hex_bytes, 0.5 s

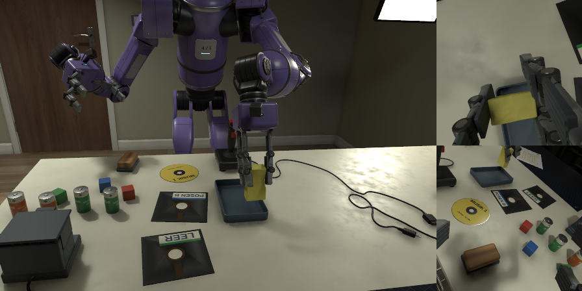R -338 245 899, 69 43 -58, -58 -14 -80, 128. L 100 333 611, 7 90 -44, -99 1 -15, 39. Camera 450, 1 39 92, 100 -3 0

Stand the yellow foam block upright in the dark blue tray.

7FF8017FE7FF8008000007D283683C80B8017E9B31
